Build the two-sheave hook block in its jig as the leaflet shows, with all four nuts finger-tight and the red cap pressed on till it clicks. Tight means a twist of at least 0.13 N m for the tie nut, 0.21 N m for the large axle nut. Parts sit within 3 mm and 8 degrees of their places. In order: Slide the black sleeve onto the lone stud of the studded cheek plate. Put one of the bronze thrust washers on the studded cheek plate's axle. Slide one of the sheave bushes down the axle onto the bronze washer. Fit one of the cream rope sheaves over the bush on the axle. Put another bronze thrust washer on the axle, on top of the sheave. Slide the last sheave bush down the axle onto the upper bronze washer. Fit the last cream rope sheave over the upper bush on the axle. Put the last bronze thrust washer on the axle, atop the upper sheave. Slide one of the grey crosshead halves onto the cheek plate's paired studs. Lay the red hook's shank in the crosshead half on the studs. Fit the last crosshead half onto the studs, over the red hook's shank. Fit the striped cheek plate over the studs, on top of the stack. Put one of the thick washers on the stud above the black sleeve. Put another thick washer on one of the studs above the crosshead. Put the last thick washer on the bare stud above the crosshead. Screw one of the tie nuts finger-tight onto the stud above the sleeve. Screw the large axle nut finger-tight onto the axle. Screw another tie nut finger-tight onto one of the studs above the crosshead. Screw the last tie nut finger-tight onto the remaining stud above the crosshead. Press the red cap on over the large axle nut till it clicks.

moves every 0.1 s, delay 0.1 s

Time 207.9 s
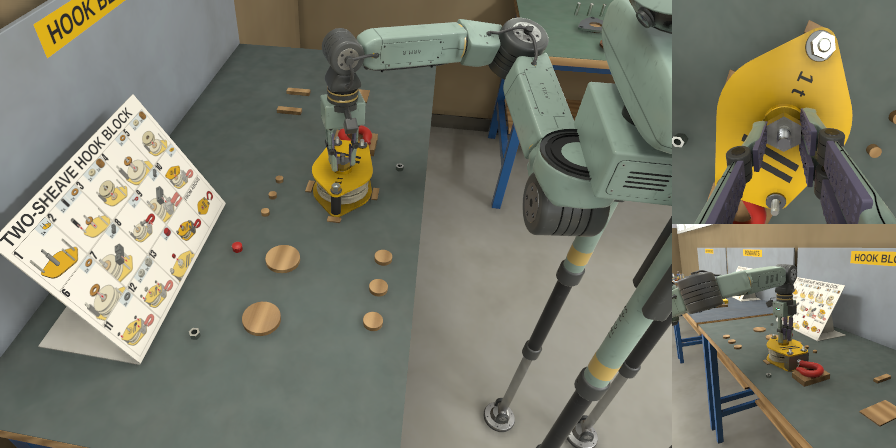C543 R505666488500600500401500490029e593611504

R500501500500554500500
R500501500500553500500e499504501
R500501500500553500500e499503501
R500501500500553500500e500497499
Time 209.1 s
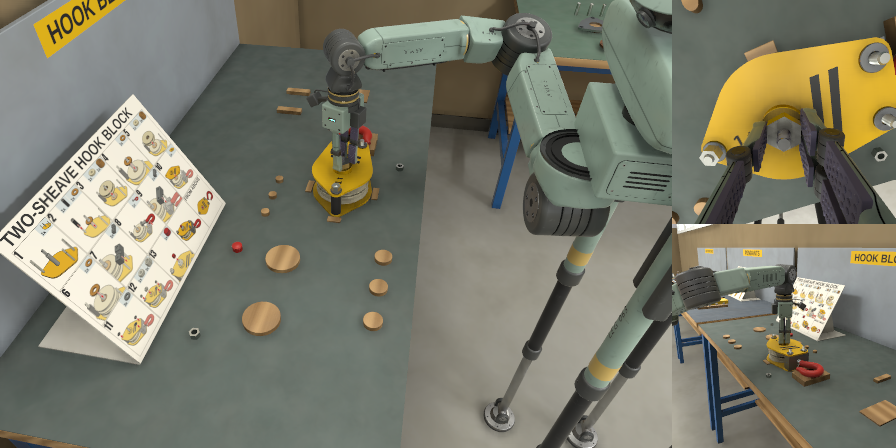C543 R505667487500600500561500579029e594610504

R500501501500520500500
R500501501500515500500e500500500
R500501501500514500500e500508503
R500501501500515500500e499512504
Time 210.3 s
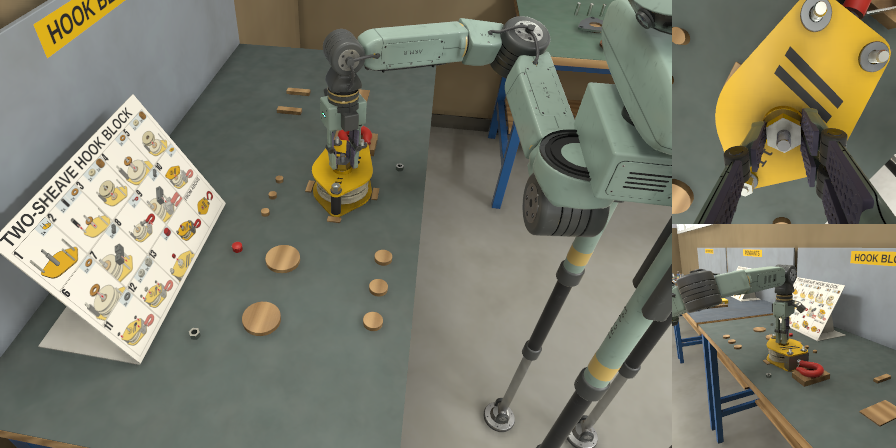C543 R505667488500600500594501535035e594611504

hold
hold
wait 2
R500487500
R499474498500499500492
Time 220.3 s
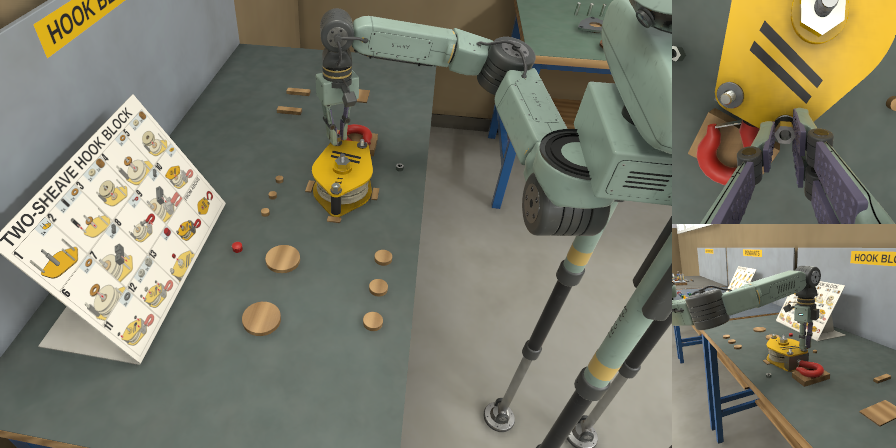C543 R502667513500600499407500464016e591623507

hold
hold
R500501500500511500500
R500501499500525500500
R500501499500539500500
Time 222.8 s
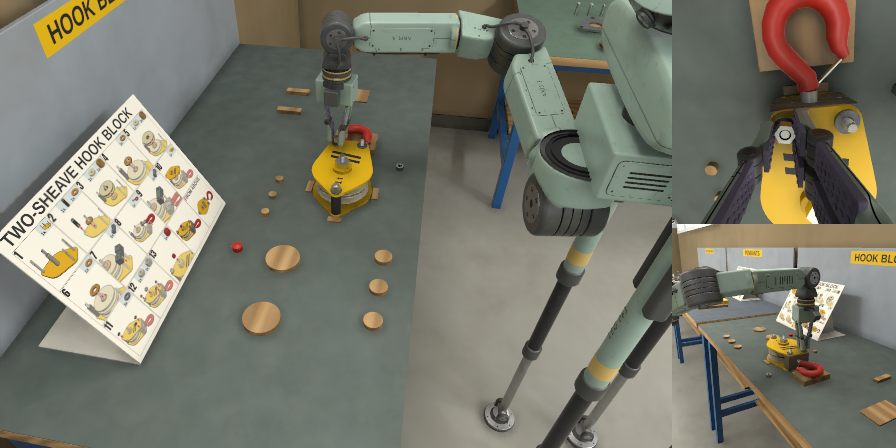C543 R502667513500600500592501461016e592610503

R501501501500553500500
R501501501500538500500
R501501501500522499515
R501501500500506499510
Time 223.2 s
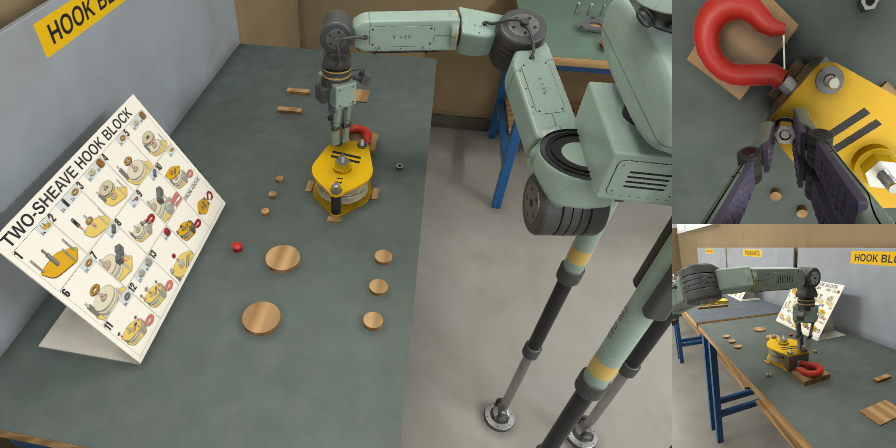C543 R502667513500600500545500411016e592607502

R500501500500493500500
R500500500500472500500
R500500500501454500500
R499500500500445500500
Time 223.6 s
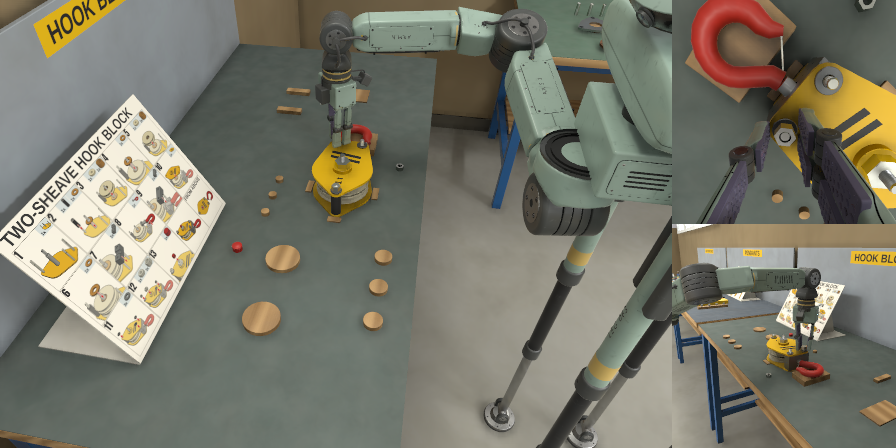C543 R502668513501600500554500416026e592608503

R499500500500445500500
R499500499500444500500
R500500499500444500500
R500500499500444500500
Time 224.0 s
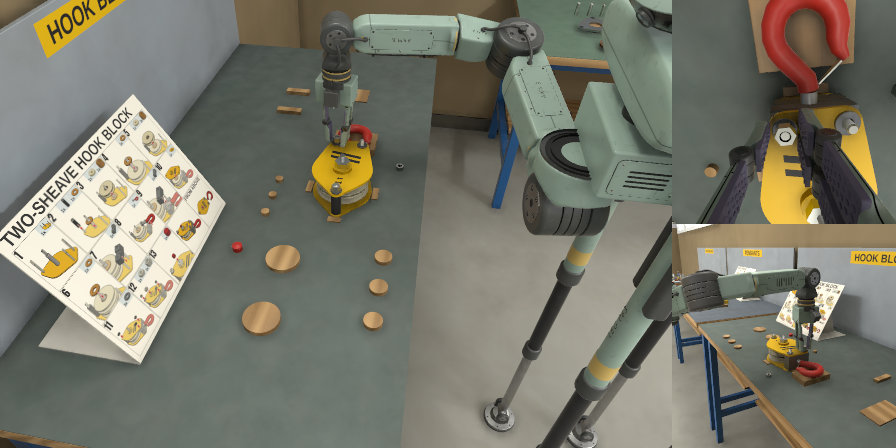C543 R502668513500600501598500480026e592612504

R500500500500444500500e500515504
R500500500500444500500
R500501500500444500500
R500500499500444500500
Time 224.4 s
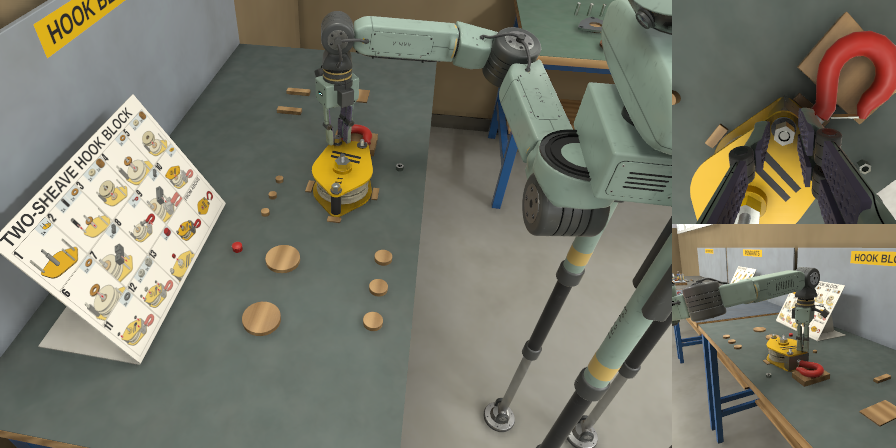C543 R502668513499600501581500558026e592618506

R500500499500444500500
R500500500500444500500
R500501500500445500500
R500500500500444500500
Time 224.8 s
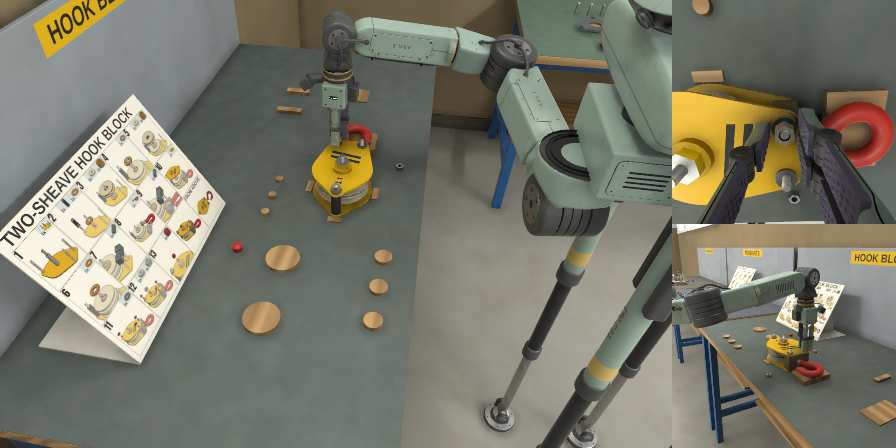C543 R502668513499600500513500599026e591622507

R501500500500444500500
R500500500500445500500e500495499
R500500500500444500500
R500499501500445500500
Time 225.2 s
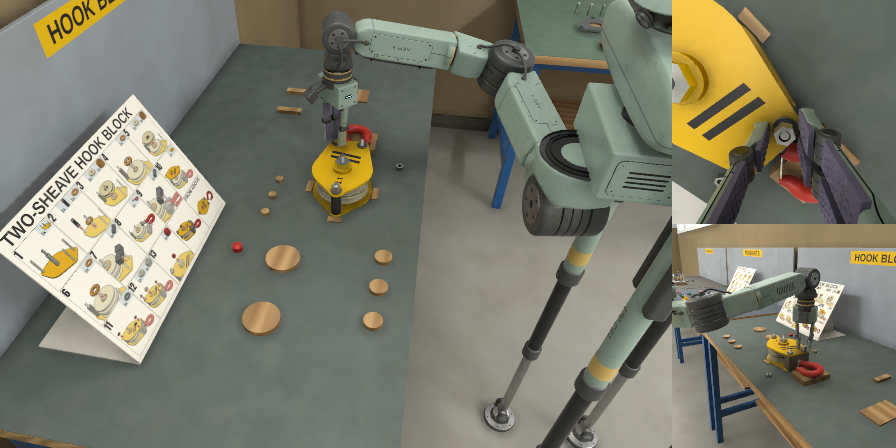C543 R502668513499600499436500577026e591623507

R500500501500444500500
R500501500500444500500e499494499
R500500499500446500485
R501499500501457500500e501495499
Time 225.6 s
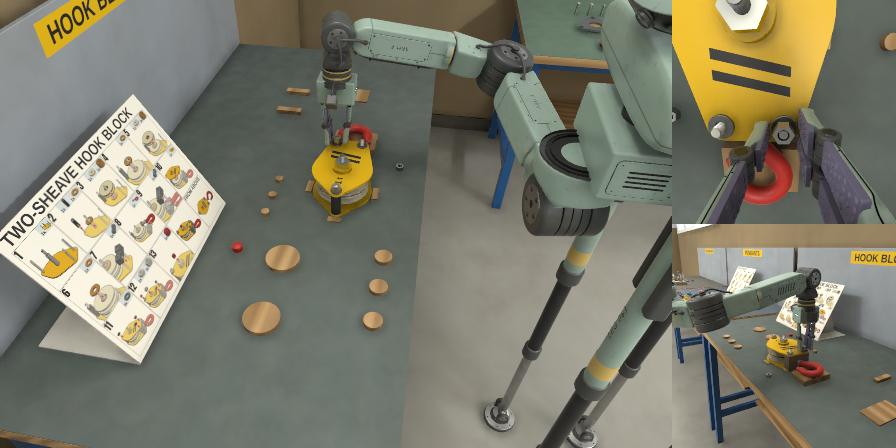C543 R502668513500600499400500507026e591623507

R500500501500470500500
R500500501500485500500
hold
R500500500
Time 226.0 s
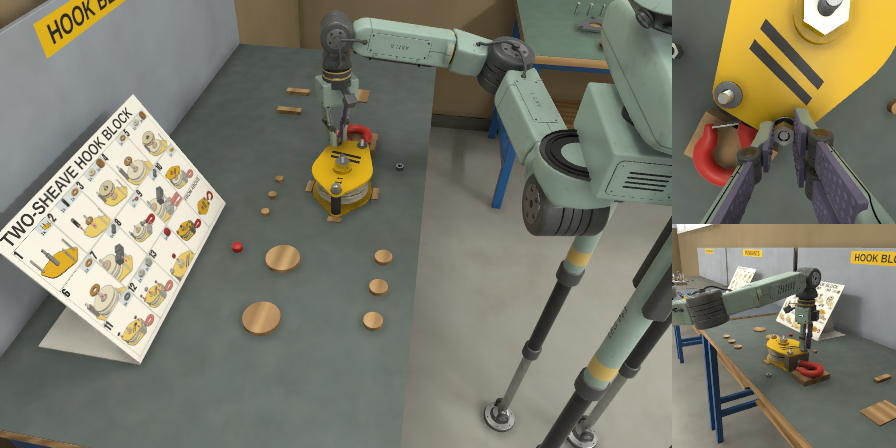C543 R502668513501600499408500461017e590623507

R500500500500500500493
hold
hold
R500500500500512500504
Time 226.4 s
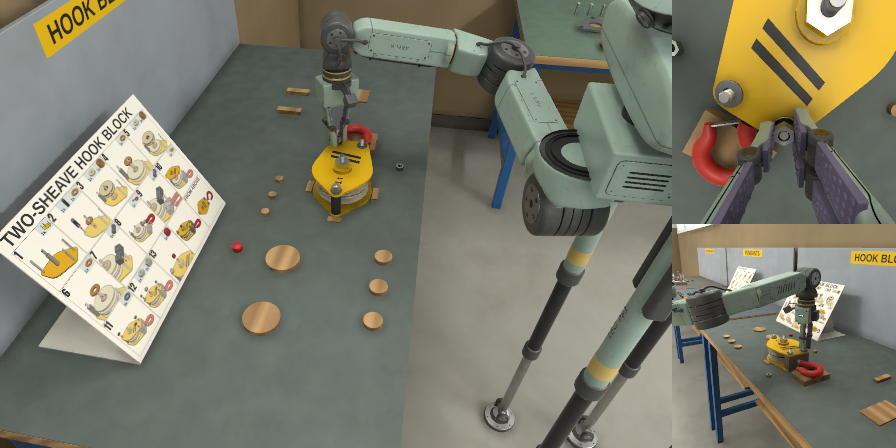C543 R502668513500600499408500460016e591623507

R500500501500525500500
R500500501500539500500
R500500501500549500500
R500500500500555500500
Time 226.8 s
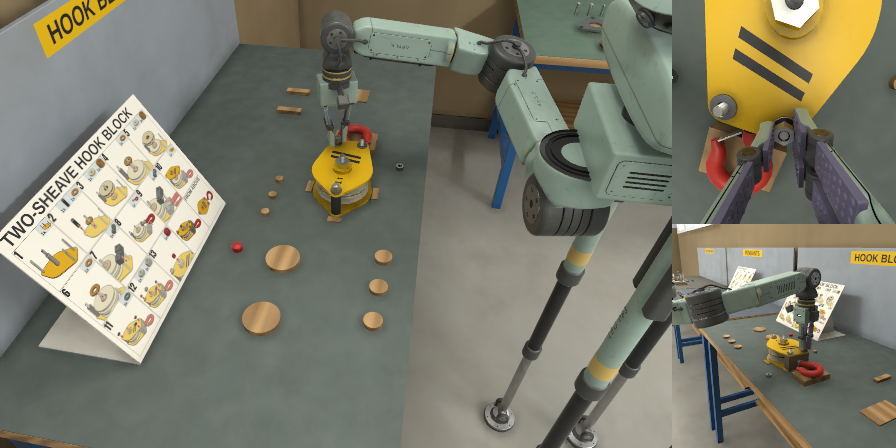C543 R502668513500600499400500492016e591621507

R500500500501556500500
R500500500501555500500
R500500501500554500500
R500500501500554500500
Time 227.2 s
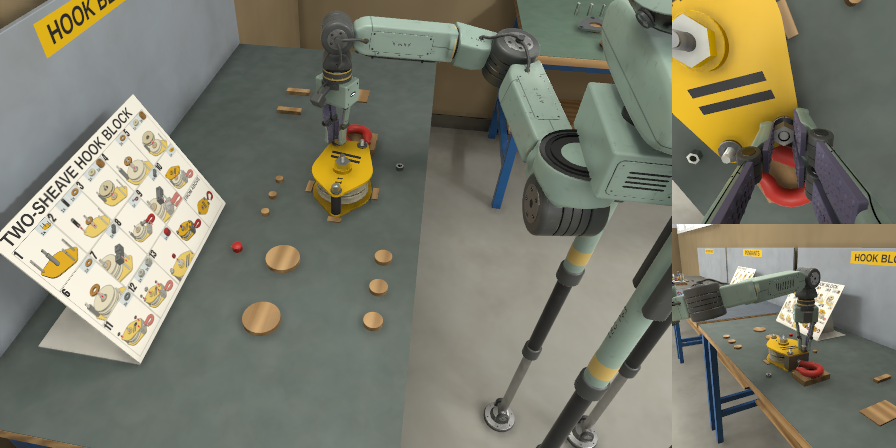C543 R502668513500600500425500567016e592617506

R500500500500556500500
R500500500500555500500
R500500500500554500500
R500500500500555500500
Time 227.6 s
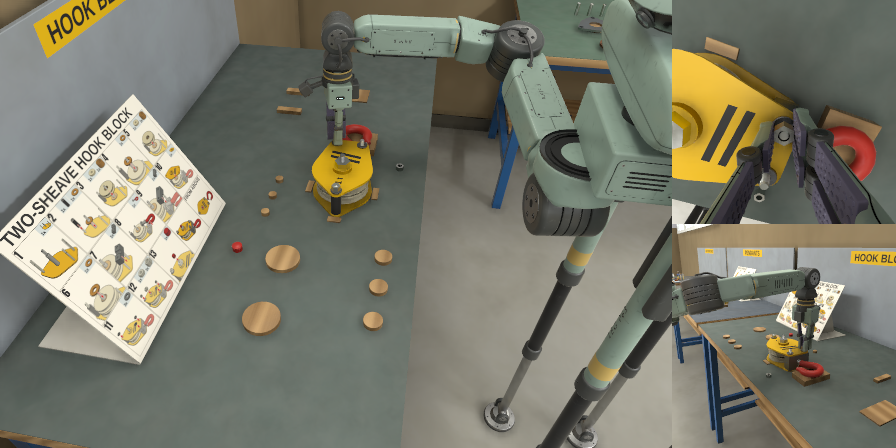C543 R502668513499600500496500600016e592613504

R500500500500555500500e501497499
R500500500500555500500e500502501
R500500500500554500500
R500500500500555500500e499501500
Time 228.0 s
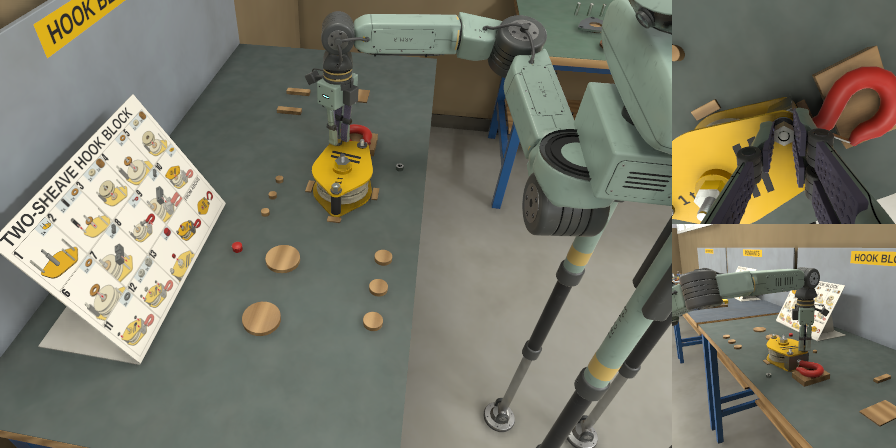C543 R502668513499600500569500572016e592611504

R500500500500555500500
R500500500500555500500e499497499
R500500500500554500500e499502501
R500500500500555500500e499503501
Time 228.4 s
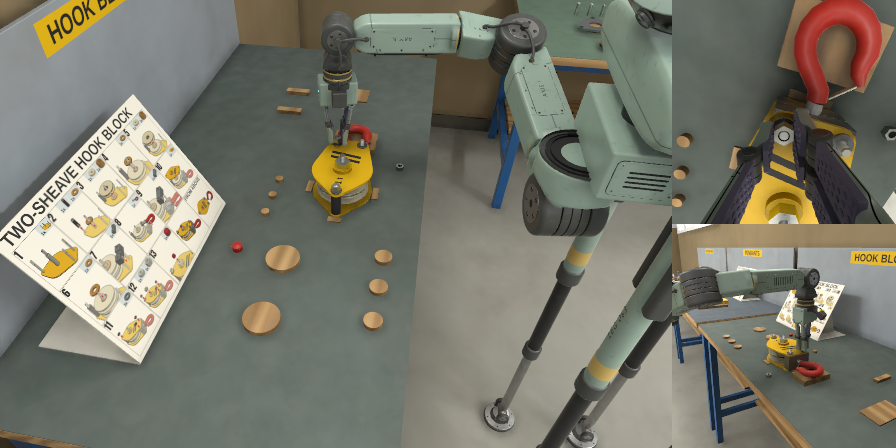C543 R502668513500600501600500500016e592609503

R500500500500555500500
R500500500500554500500e499500500
R500500500500552500500e499505502
R500500500500538500500
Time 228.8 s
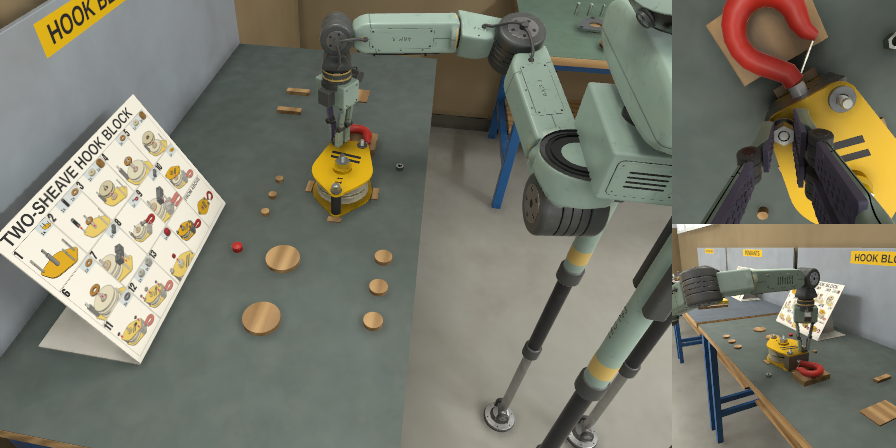C543 R502668513500600501569500428016e592610503

R500500500500522500515
R500500500500506500510
R500500500500493500500
R500500500500473500500
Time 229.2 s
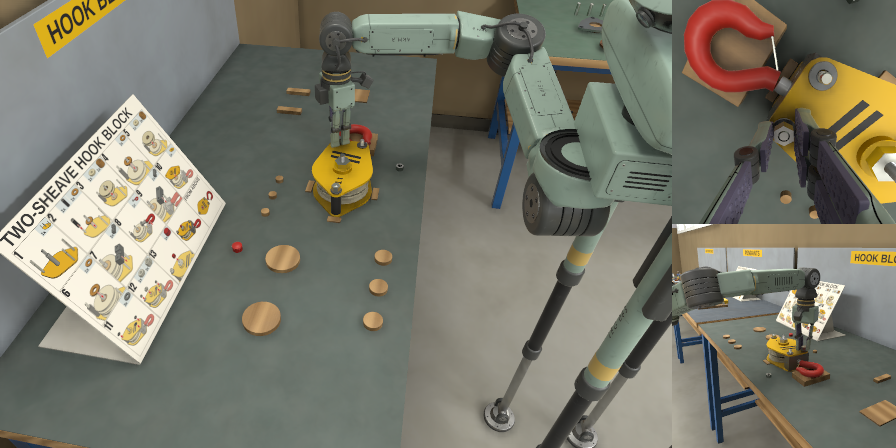C543 R502668513501600501539500408023e591610503

R500500500500456500500
R500500500500449500500
R500500500500448500500
R500500500500446500500
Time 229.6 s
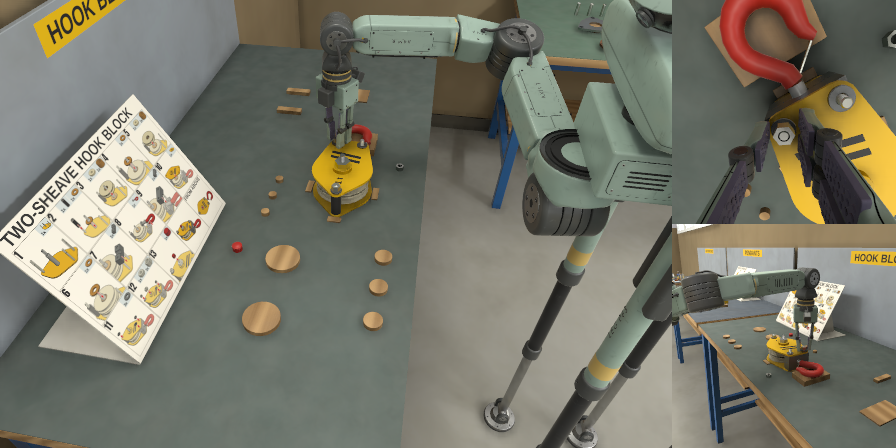C543 R502668513500600501581500441027e592613504

R500501500500447500500
R500500500500446500500
R500500500500447500500
R500500500500447499500
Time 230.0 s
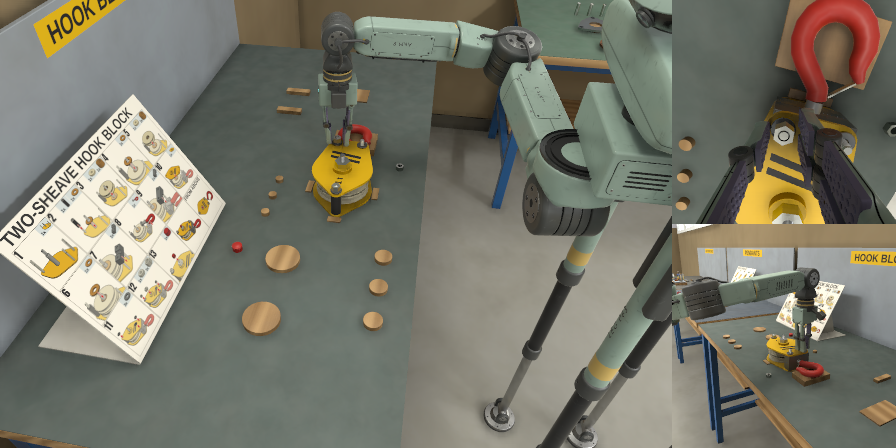C543 R502668513499600501599501516027e592617506

R500501500500446499500
R500500500500447500500
R500500500500447500500
R500500500500446500500
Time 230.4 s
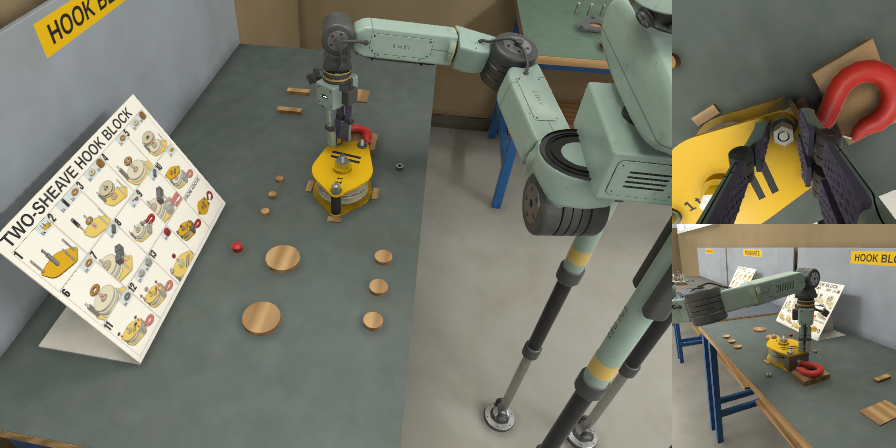C543 R502668513500600500559500581027e591621507

R500500500500446500500e498511502
R500500500500446500500
R500500500500447500500e500495499
R500500500500448500500
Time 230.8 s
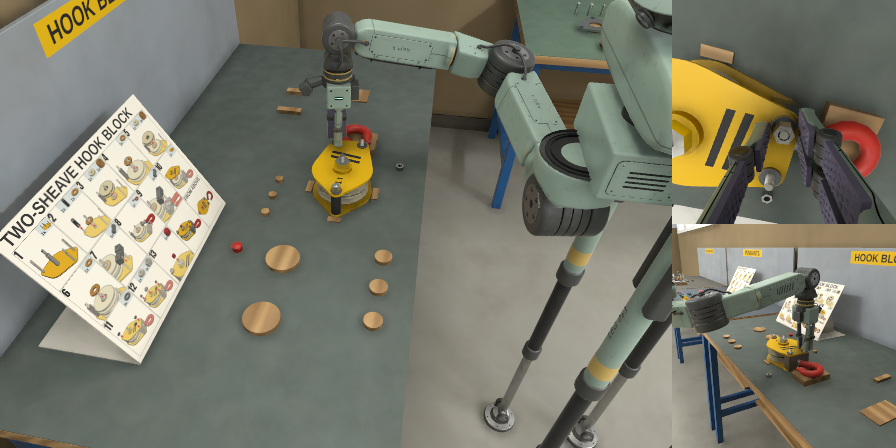C543 R502668513499600500484500599027e591625507

R500500500500447500500
R500501500500446500500
R500500500500447500500e501496499
R500499500500447500500e501490498
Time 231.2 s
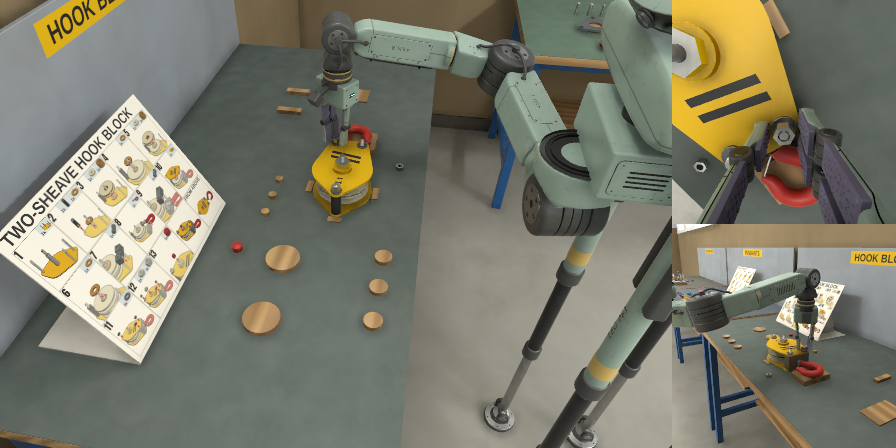C543 R502668513500600499420500560027e591625507

R500499500500446500500
R500500500500446500500
R500501500500446500500e497504501
R500500500500447500500e499494499
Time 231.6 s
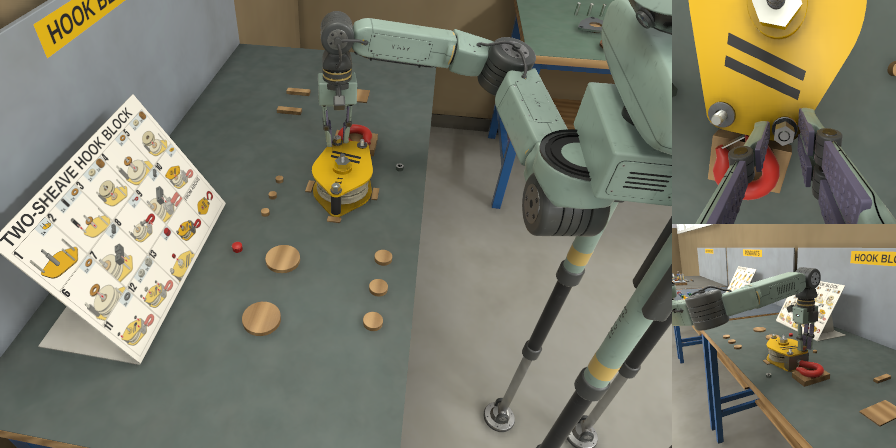C543 R502668513500600499401500485027e591623507

R500500500500449500484
R500500501500458500500
R500500500500471500500
R500500500500485500500
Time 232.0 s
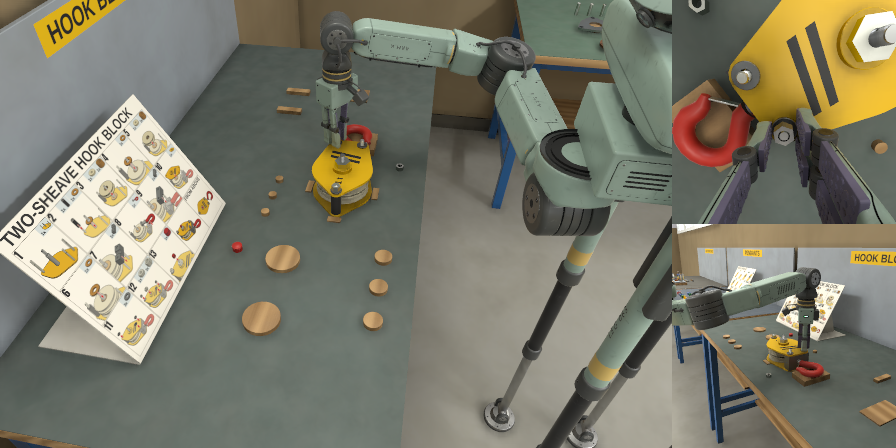C543 R502668513501600499435500424019e590623507

hold
hold
R500500500500513500493
R500500500500528500504
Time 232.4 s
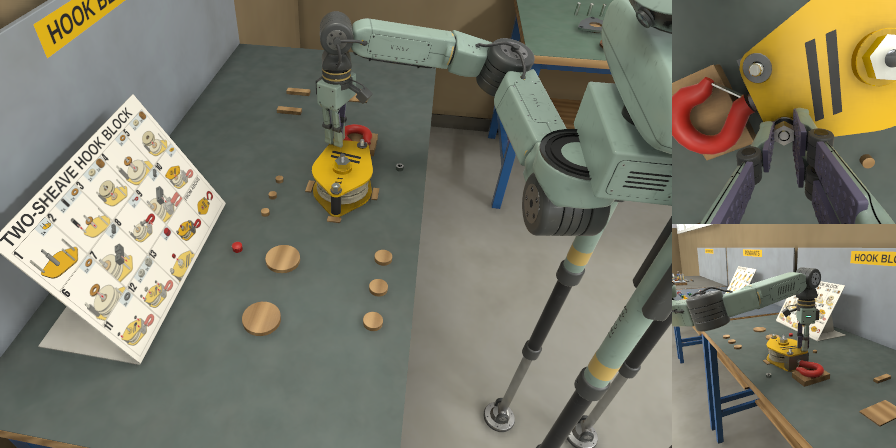C543 R502668513501600499445500416016e590624507

R500500500500541500500
R500500500500550500500e501490498
R500500500500556500500
R500500500500556500500
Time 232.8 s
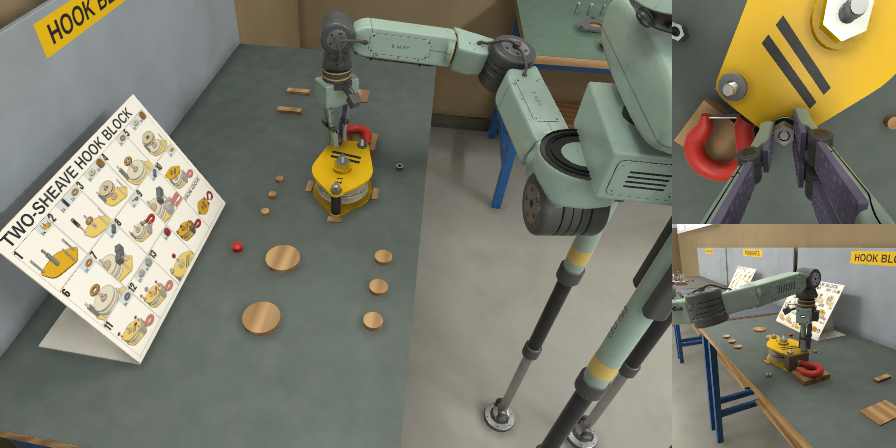C543 R502668513500600499409500458016e591621507

R500500500500556500500
R500500500500556500500
R500500500500556500500
R500500500500556500500
